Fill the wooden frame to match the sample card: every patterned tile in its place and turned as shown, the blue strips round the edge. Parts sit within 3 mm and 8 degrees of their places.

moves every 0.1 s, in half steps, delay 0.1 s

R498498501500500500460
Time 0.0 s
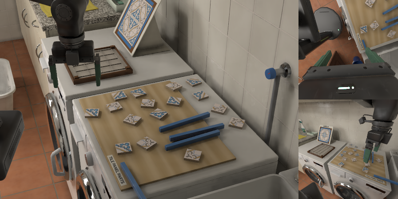C532 R450660527500600500600500506110e369569560

R499502502500502500460
R501508504500506500460
R507516506500514500500
R512526508500524500500
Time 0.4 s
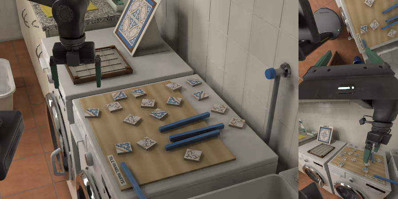C532 R451661528500600500600500502098e370569560

R520538510500530500475
R526548512500534500500
R530554513499536498500
R530556513499536498500
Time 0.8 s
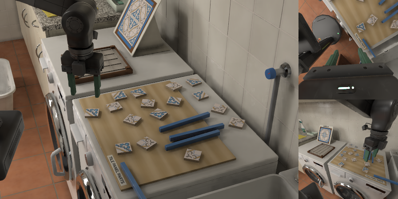C532 R456671529499600500598501478062e377571559

R530556513500536500500
R529558515500536500500
R529558515501536498500
R530556513501534498500
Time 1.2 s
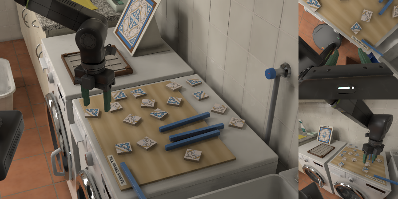C532 R463684532500600500588500452062e388574558

R530556513500534500500
R530558513500536500500
R530558513501536498500
R530556513499536498500
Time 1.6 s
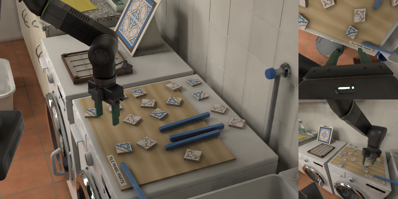C532 R470697535499600500571501430062e401579558

R528556512498536499500
R528556512500534500500
R524550511501534498500
R518544510501536498500
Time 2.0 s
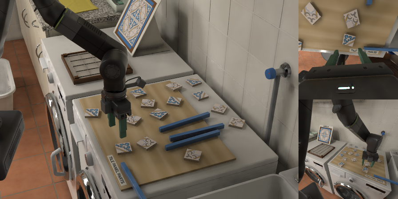C532 R477710537500600500550500413062e412586559

R515536507501534498500
R511530505500530500500
R505520504500524500500
R501512502500516500500
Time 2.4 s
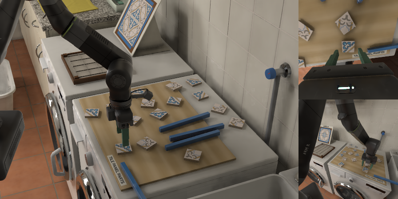C532 R480718539500600500527500404062e419591559

R499506502500508500500
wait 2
R498498501
hold
R498498501
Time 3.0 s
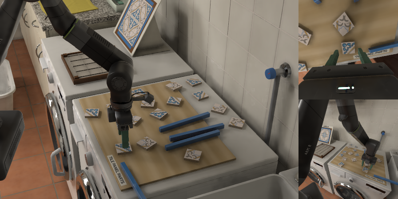C532 R480719539500600500522500402062e421592559

R495498503
hold
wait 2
R498508501
R498518499
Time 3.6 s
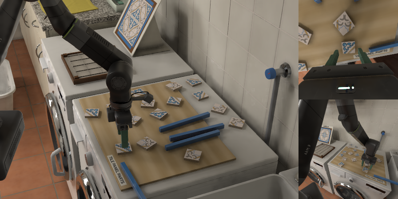C532 R480719539500600500522500402062e420592559

R498526499
R498528501
R499522502499502498500
R499514502499502498478
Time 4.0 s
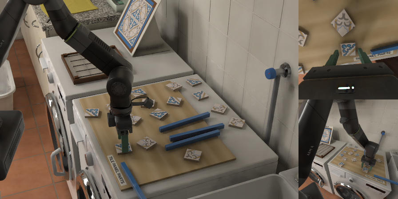C532 R480724539500600500522500402062e424595559

R498508501500500500500
hold
hold
hold
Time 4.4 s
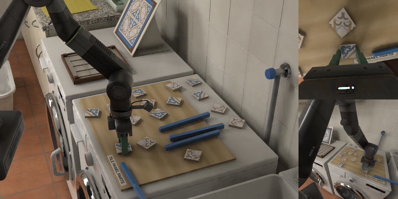C532 R480727539500600500521500402048e425596559

hold
R499484502500500500490
R496468505
R488452526500496500500
R479444550500492500500
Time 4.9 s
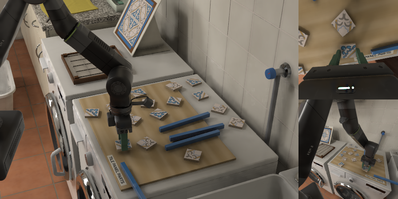C532 R479722540500600500521500402048e423594559

R471452577498486499500
R462468593500480500500
R459482601500474500500
R459488603500470500500
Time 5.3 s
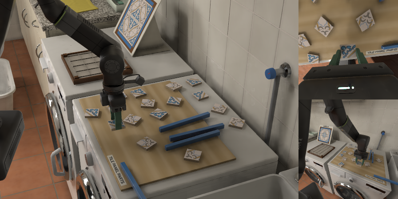C532 R473713557501600499534499406048e413586567

R461494603502468501500
R459498603502466501500
R459498603500466500500
R459500603500468500500
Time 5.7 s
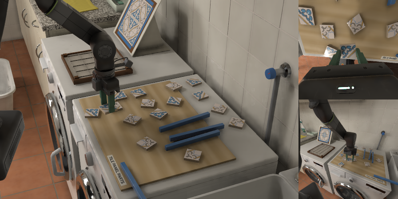C532 R464712580501600499556499417048e405582578

R459500601502468501500
R461500601502468501500
R461498603502468501500
R459500603500468500500
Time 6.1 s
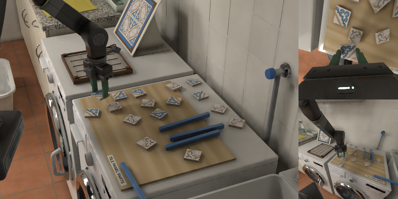C532 R455712602501600499575499433048e399581588

R459500601500468500500
R459500601502468501500
R461498603502468501500
R461498603502466501500
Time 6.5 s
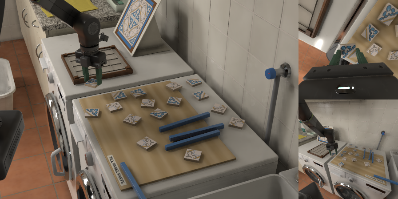C532 R446713625501600499589499454048e393582598

R459500601501468502500
R459500601499468502500
R461500601500468500500
R459498601502468501500
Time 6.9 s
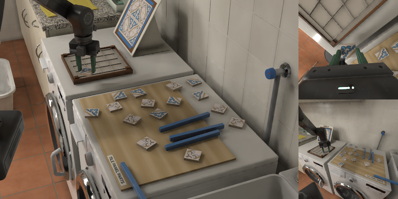C532 R437713648500600499597500478048e389585609

R459498601502468501500
R459498601502468501500
R459500601502468501500
R460500599502468501500
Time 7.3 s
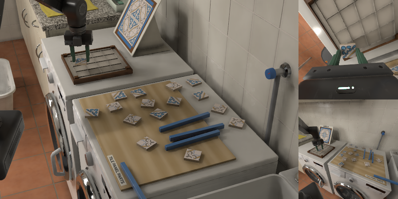C532 R428713671500600499600500502048e384589620

R460500599500468500500
R461498595500468500500
R467498584502474501500
R472500567502480501500
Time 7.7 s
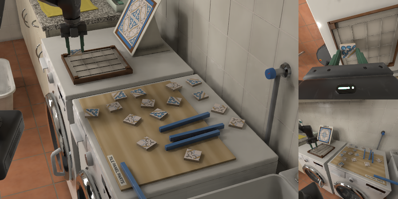C532 R420713692500600499596500527048e379596631

R480502544502486499500
R488500526501492498500
R495498511500496500500
hold
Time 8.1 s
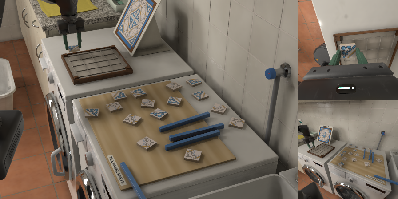C532 R416714702501600499594500535048e377601637

hold
hold
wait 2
R499498496
hold
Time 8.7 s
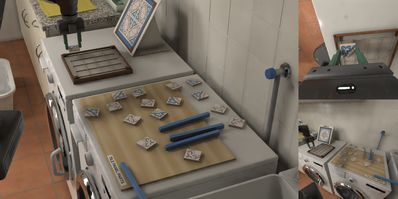C532 R416714702500600499593500536048e377601637

hold
R499498498
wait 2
R499510496
R498526493502500501500
R497536495
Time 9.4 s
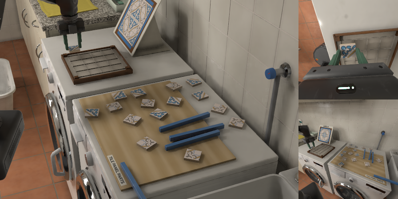C532 R417715701500600499593500536048e377601637

R499538498
R499530498
R499520498
R499510498
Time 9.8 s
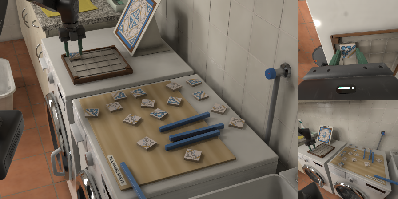C532 R417723701500600500593500536048e379605640

R498504499
hold
hold
R499500498500500500515
R499500498500500500514
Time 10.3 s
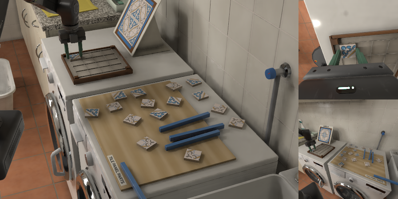C532 R417724701500600500593500536048e379605641

hold
hold
hold
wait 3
R498482499
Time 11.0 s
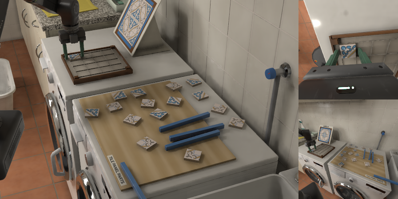C532 R417725701500600500593500536062e379605641

R498460499
R494430498
R487410500
R471408506
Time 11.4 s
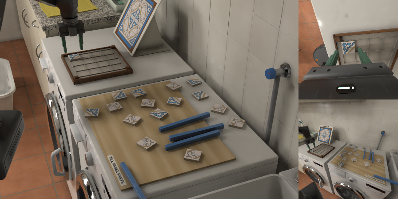C532 R416714701500600500593500536062e378601638

R454422513
R440454520
R435484520
R448498514
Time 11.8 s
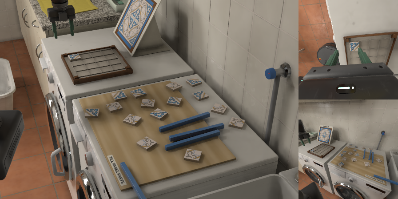C532 R405700704500600500593500536062e371595632

R469498507
R485498502
hold
hold
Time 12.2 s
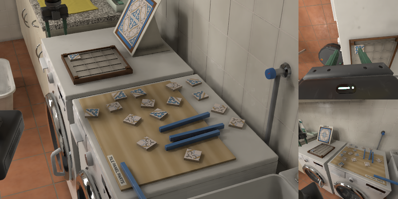C532 R399700706500600500593500536062e367594633

hold
B500500498
B499500491
B499499481
B498499471
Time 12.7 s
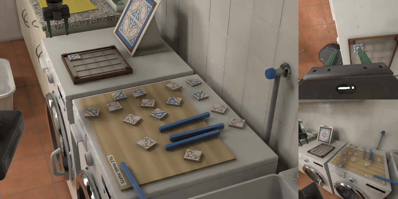C532 R402700705500600500594500534062e368594633

B497499462
B496499454
B496498446
B496498439
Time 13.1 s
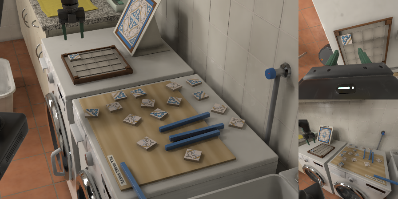C532 R422700696500600500598500522062e378594629

B495498433
B494498429
B494498425
B494498422
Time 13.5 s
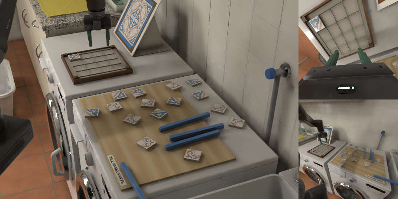C532 R453700676500600500600500501062e395594620

B494497421
B495497422
B495498423
B494498426
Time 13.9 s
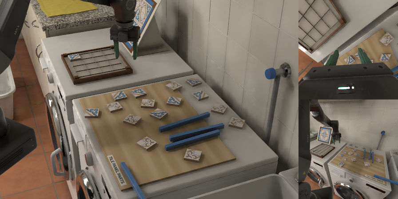C532 R482700645500600500597500477062e412594605

B494498430
B495498435
B496498441
B496498449
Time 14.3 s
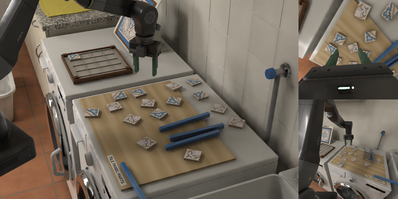C532 R500700613500600500590500457062e423594588

B497499457
B498499465
B498499474
B498499484
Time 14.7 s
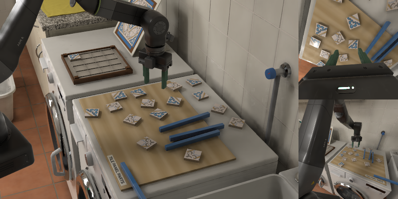C532 R508700593500600500584500446062e429594577

hold
hold
hold
R499510498500502500500 B500500500
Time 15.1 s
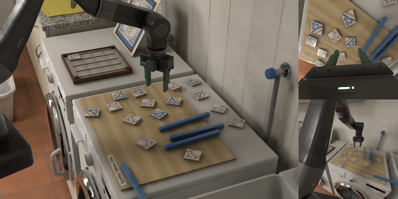C532 R508700590500600500583500444062e430594574

R499524496500504500500
R502544494500504500500
R506558493500504500500
R504560493500506500500
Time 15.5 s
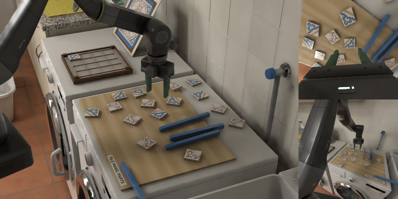C532 R509708589500600500582500442062e432597575

R504550495501506498500
R501534496501504498500
R499520498500504500500
R496510499
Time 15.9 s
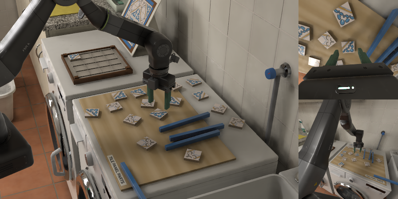C532 R510718588500600500579500439062e438602576

hold
R498498499
hold
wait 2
R498508499
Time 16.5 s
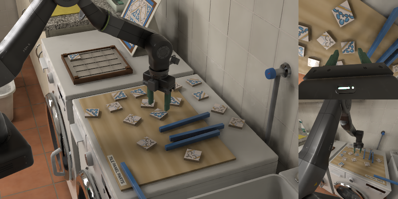C532 R510719588500600500579500438062e438603576

R498520499
R498526499
R498528501
R498524501
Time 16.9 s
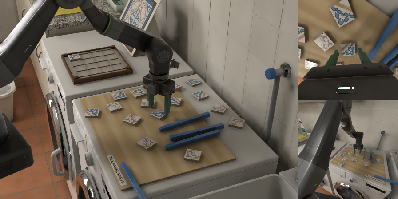C532 R510724588500600500579500438062e440605577

R498516499499500498478
R498508499
R498502499500500500500
R498500499
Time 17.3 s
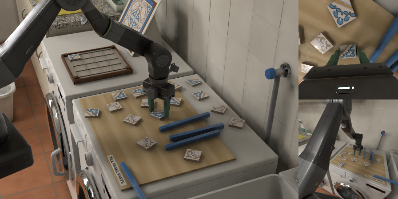C532 R510727588500600500579499438048e441606578

hold
hold
R498484501500500500490
R495468503
R481448515500502500500
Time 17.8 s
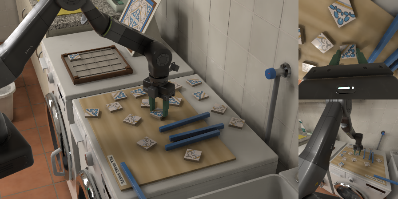C532 R510725588500600500579500438048e441606578

R463438533500504500500
R445446552500508500500
R430464565500512500500
R424478571500514500500
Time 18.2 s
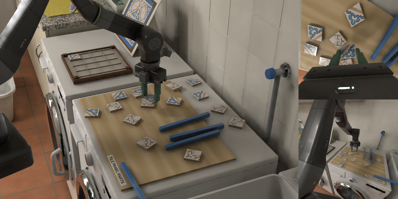C532 R501714597500600500576499435048e432598579

R422484573500514500500
R421490575501514502500
R421496575501514502500
R422498573500516500500
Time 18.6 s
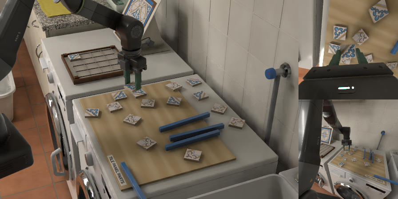C532 R484711613500600500568500427048e420592585

R422498573500516500500
R422498573502514501500
R422500573502514501500
R422498573500514500500
